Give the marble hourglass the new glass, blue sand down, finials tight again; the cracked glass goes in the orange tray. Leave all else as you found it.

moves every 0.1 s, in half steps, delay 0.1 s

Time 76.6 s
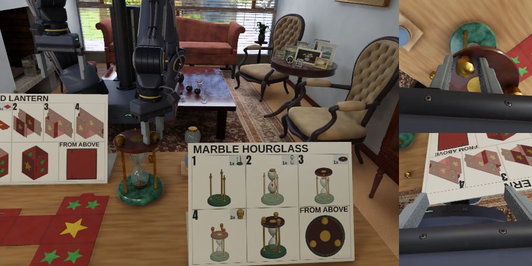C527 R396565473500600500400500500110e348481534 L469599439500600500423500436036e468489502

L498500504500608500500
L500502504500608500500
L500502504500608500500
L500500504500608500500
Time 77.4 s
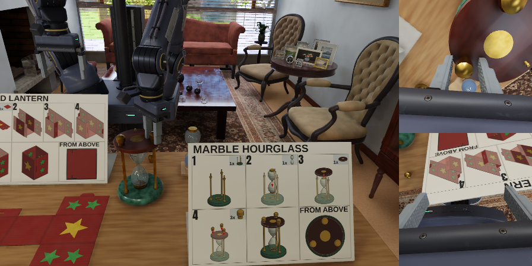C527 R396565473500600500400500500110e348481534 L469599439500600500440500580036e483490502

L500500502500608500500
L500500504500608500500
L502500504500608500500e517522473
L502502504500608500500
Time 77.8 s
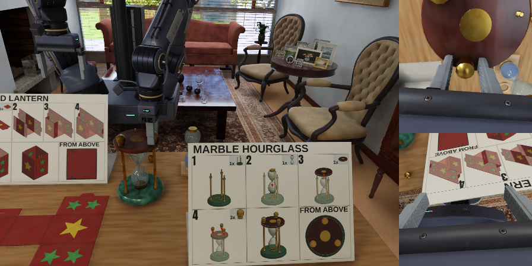C527 R396565473500600500400500500110e348481534 L469599439500600501506499600036e489492502

L498500502500606500500
L498500502500608500500
L500500502500608502500
L502502504500610500500
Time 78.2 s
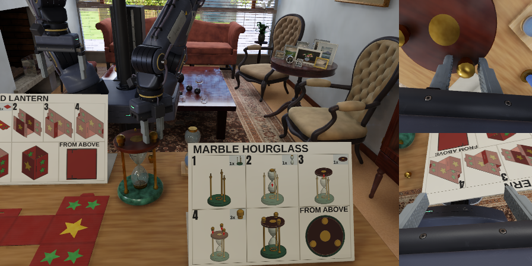C527 R396565473500600500400500500110e348480534 L469599439501600501576499565036e494494501

L500502504498606500500
L498500504500600500500
L500500502500564500500
hold
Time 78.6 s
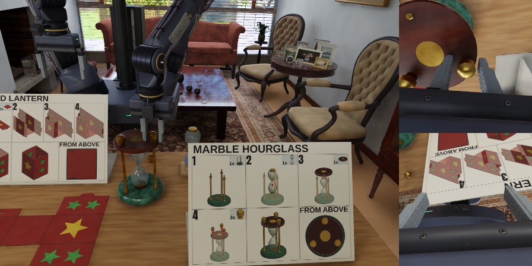C527 R396565473500600500400500500110e348480534 L469599439501600500598499482036e500496501

hold
L498500504500500500464
hold
hold
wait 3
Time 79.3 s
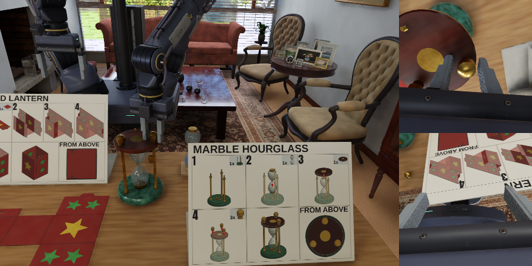C527 R396565473500600500400500500110e348480534 L469599439501600500596499471036e500497501

hold
hold
hold
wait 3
L498502504500486502500
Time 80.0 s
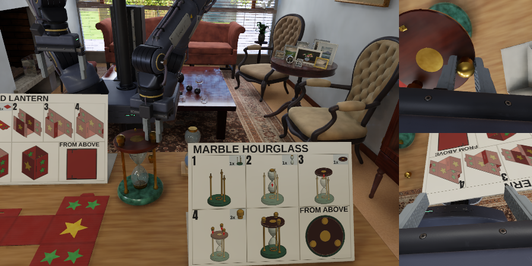C527 R396565473500600500400500500110e348480534 L469599439501600500596499471024e500497501

L498502504500468502500
L498502504500450500500
L498502504500438500500
L498502504500432500500
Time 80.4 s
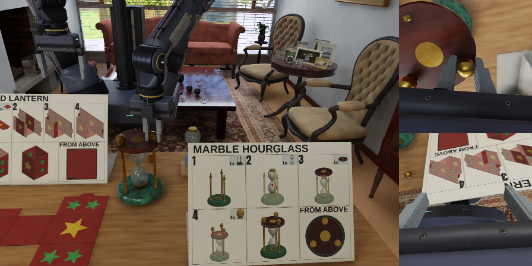C527 R396565473500600500400500500110e348480534 L469599439501600500600499492024e499496501

L498502504500430500500
L500502504500430500500
L500502504500430500500
L500502504500432500500
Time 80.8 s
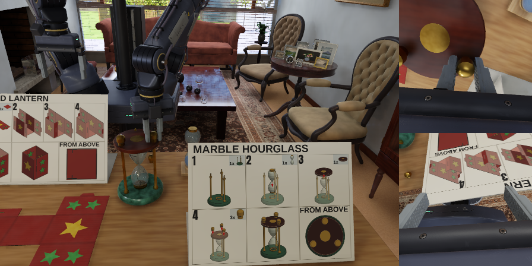C527 R396565473500600500400500500110e348480534 L469599439501600500591499542024e496494501

L500502504500432500500
L500502504500430500500e473508475
L498502504500432500500
L498502504500430500500
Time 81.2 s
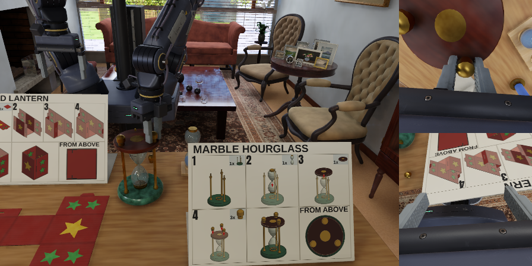C527 R396565473500600500400500500110e348481534 L469599438500600501558499581024e492493501

L498502504500432500500
L498502504500432500500
L498502504500432500500
L498502504500430500500
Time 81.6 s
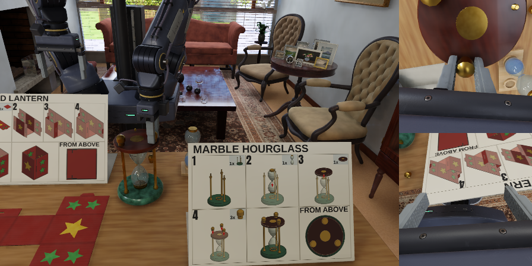C527 R396565473500600500400500500110e348481534 L469599438500600501510499599024e488492502

L498502504500432500500
L498502504500432500500
L498502504500430500500
L498502504500430500500
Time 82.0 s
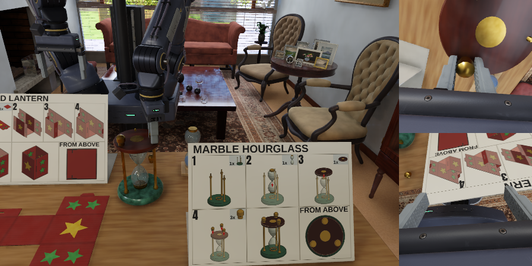C527 R396565473500600500400500500110e348481534 L469599438500600501466499594024e485491502

L498502504500432500500
L498502504500432500500
L498502504500432500500
L498502504500432500500
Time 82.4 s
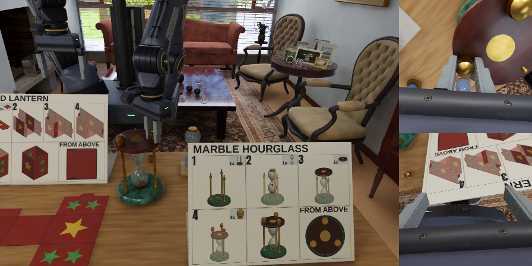C527 R396565473500600500400500500110e348481534 L469599438499600500419499559024e481490502

L498502504500430500500
L498502504500430500500
L498502504500430500500e461514473
L498502504500432500500
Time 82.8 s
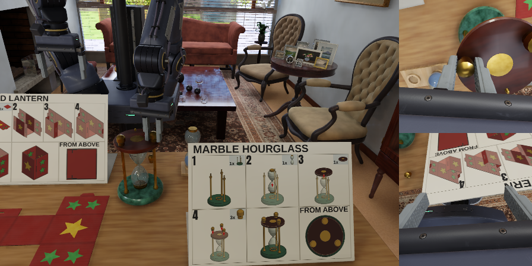C527 R396565473500600500400500500110e348481534 L469599439499600500401499512024e477489502

L496502504500432500500
L496502504500430500500
L496502504500432500500
L498502504500430500500
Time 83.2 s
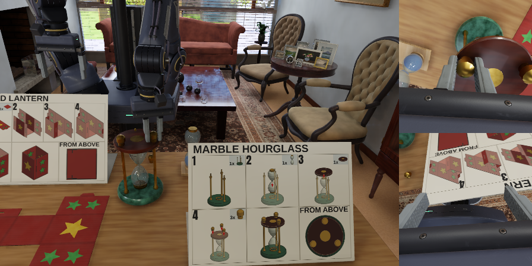C527 R396565473500600500400500500110e348481534 L469599439499600500408499461024e471489503

L498502504500432500500
L496502504500430500500
L496502504500432500500
L496502504500430500500
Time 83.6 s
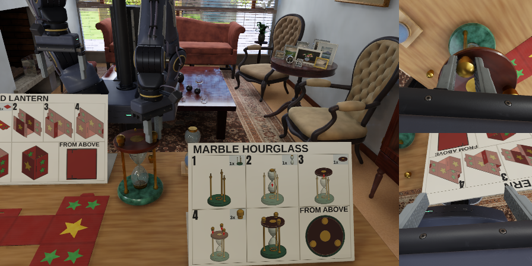C527 R396565473500600500400500500110e348481534 L469599439500600499439499421024e465489503

L496502504500432500500
L496502504500432500500
L496502504500432500500
L496502504500430500500
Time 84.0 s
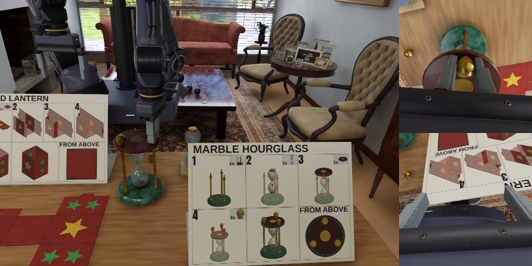C527 R396565473500600500400500500110e348481534 L469599439500600499486499401024e459489503

L496504504500432500500
L496504504500432500500
L498504504500432500500
L498504504500432500500
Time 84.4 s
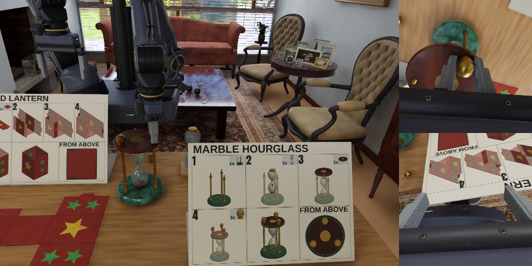C527 R396565473500600500400500500110e348481534 L469599439500600499537499407024e453491502

L498504504500430500500
L498504504500430500500
L498504504500432500500
L498504504500430500500
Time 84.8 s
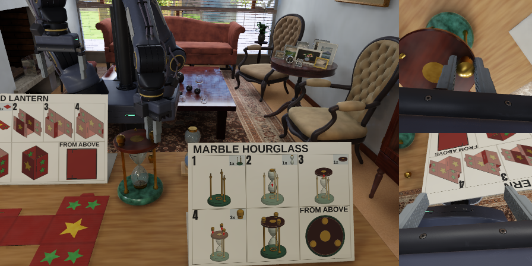C527 R396565473500600500400500500110e348481534 L469599439500600500578499438024e446493502

L498504504500432500500e461538469
L498504504500432500500
L498504504500436500500
L498504504500458500500
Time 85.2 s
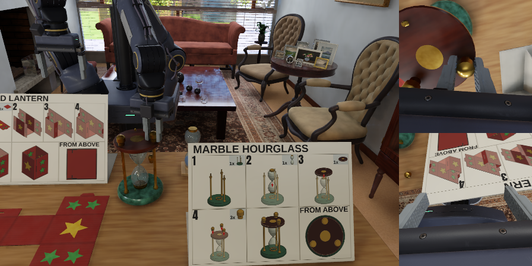C527 R396565473500600500400500500110e348481534 L469599439500600500598499478024e439496501

hold
hold
hold
L498504504500502500515
L498504504500502500512
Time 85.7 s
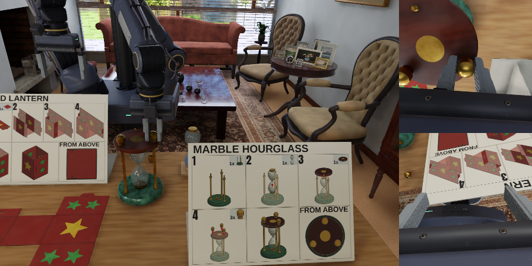C527 R396565473500600500400500500110e348481534 L469599439501600500600499503024e436498501

hold
hold
hold
L502500504500500500500
L502500502500508500500
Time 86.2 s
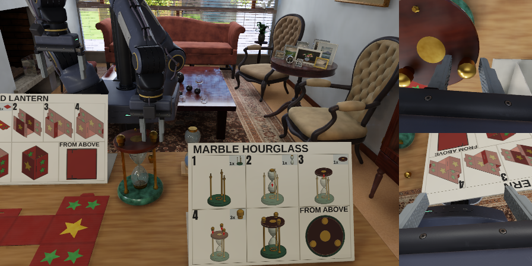C527 R396565473500600500400500500110e348481534 L468599439500600500600500503039e436498501

L502498502500524500507
L500498502500550500500
L502500504500580500500
L502500504500598500500
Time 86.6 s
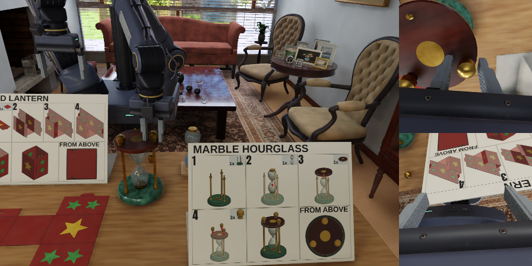C527 R396565473500600500400500500110e348481534 L468599439500600500599500483036e439496501

L502500504498608500500
L500498502498608500500
L500498502500610500500
L500500502500608500500
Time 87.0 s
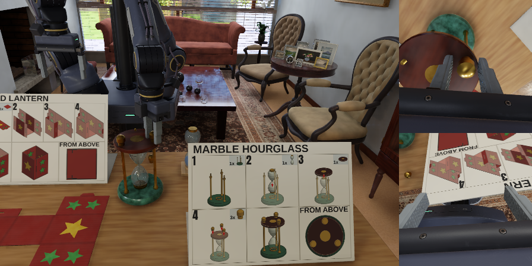C527 R396565473500600500400500500110e348481534 L469599439500600499567499426036e449492502

L500502504500606500500
L500500504500606500500
L500500502500608500500
L502500502500608500500e531512473
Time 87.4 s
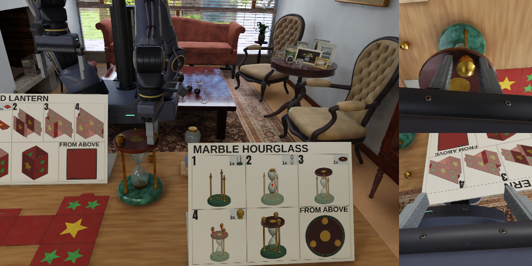C527 R396565473500600500400500500110e348481534 L469599439500600500492500400036e460489503

L502500504500608500500
L500500504500606500500
L500500504500608500500
L500500504500608500500
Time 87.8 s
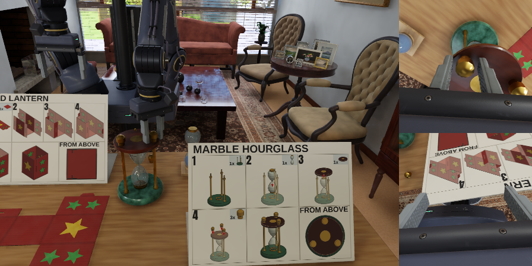C527 R396565473500600500400500500110e348480534 L469599439500600500417500445036e469489502

L500500504500608500500
L500500504500608500500
L500502504500606500500
L500502502500606500500
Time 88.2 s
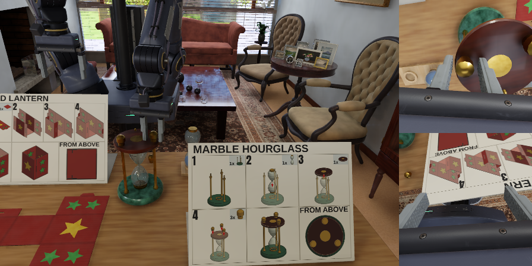C527 R396565473500600500400500500110e348481534 L469599439500600500403499523036e477489502

L500500502500606500500
L500500504500606500500
L500500504500610500500
L500502504500608500500
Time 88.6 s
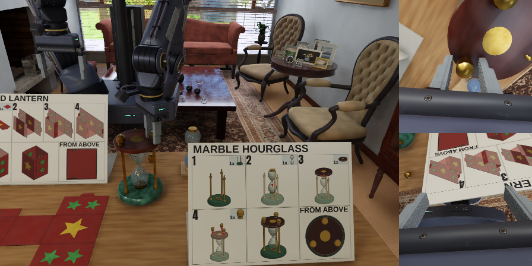C527 R396565473500600500400500500110e348481534 L469599438500600501448499586036e484490502

L500502502500606500500
L500500504500608500500e515522473
L500500504500610500500
L500500504498608500500
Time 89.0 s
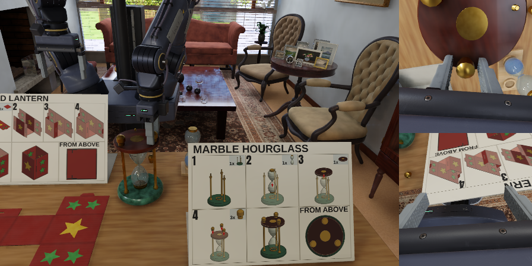C527 R396565473500600500400500500110e348481534 L469599438500600501526499596036e490492502

L500502502500606502500
L500500502500606500500
L500500504500606500500
L498500504500608500500
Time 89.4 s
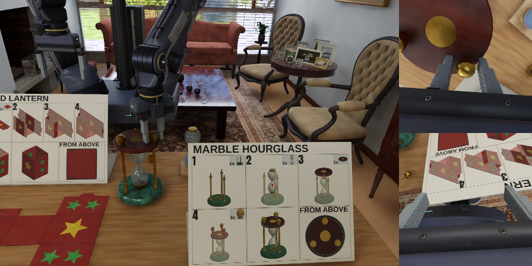C527 R396565473500600500400500500110e348481534 L469599438501600500588499548036e495494501

L498502504500608500500
L500502502500584500500
L500502502500542502500
hold
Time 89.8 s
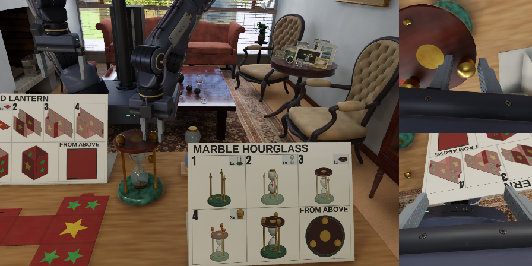C527 R396565473500600500400500500110e348481534 L469599439501600500597499476036e500497501

L500500504
L500500504500498500464
hold
hold
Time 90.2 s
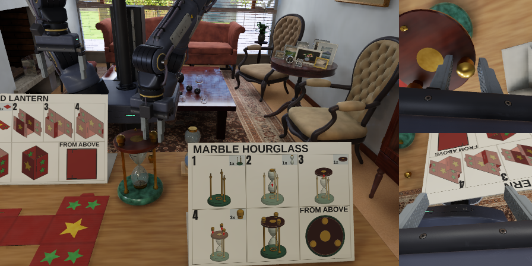C527 R396565473500600500400500500110e348481534 L469599439500600500596500472036e501497501

hold
hold
hold
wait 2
L498500502498486500500
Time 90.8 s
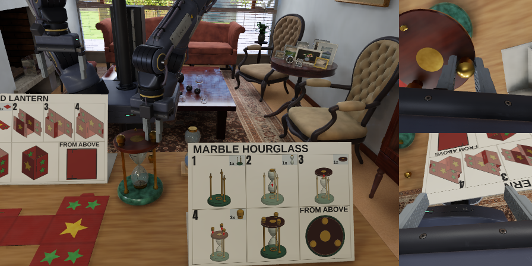C527 R396565473500600500400500500110e348481534 L469599439500600500596500472024e501497501

L498498502498470500500
L498498502500452500500
L498498504500438500500
L498500504500430500500
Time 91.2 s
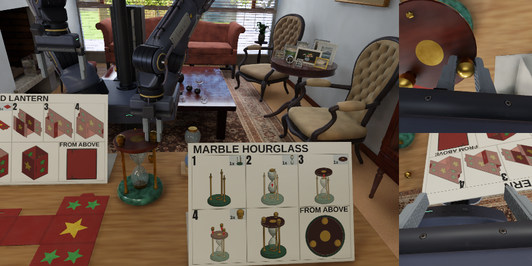C527 R396565473500600500400500500110e348481534 L469599439500600500600500492024e499496501

L498500502500428500500
L498500502500432500500
L498500504500432500500
L498500504500430498500
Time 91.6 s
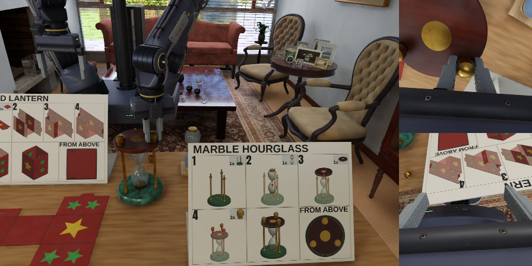C527 R396565473500600500400500500110e348481534 L469599439500600500588500548024e496494501

L498500504500430498500
L498500504500430500500
L500500504500432500500e473508475
L500500504500430500500
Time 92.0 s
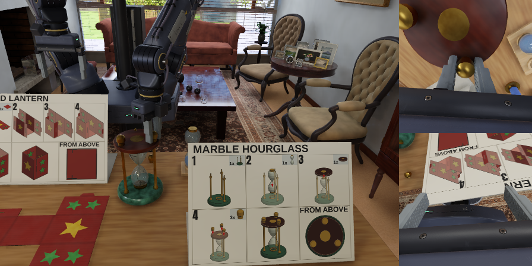C527 R396565473500600500400500500110e348481534 L469599438500600500551500586024e493493502

L500500504500430500500
L498500504500430500500
L498500504500430500500
L498500504500430500500
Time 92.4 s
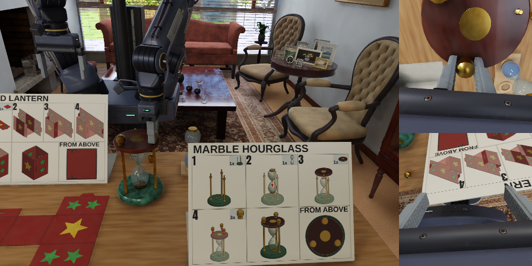C527 R396565473500600500400500500110e348481534 L469599438500600500502500600024e488491502

L500502504500432500500
L500502504500432500500
L500502504500432500500
L500502504500430500500
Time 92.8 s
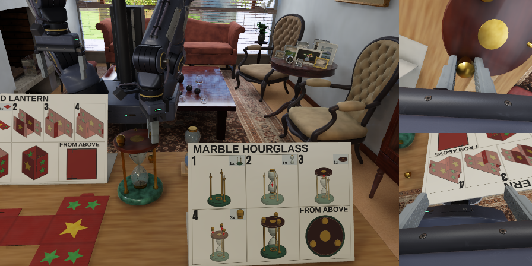C527 R396565473500600500400500500110e348481534 L469599438500600500452500588024e485490502

L500502504500430500500
L500500504500432500500
L500500504500432500500
L500502504500430500500
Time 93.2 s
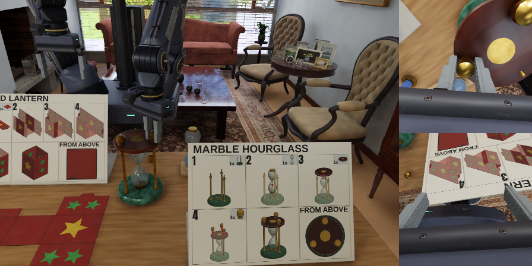C527 R396565473500600500400500500110e348481534 L469599438500600500415500552024e481490502

L500502504500430500500
L498502504500432500500
L498502504500432500500
L498502504500430500500
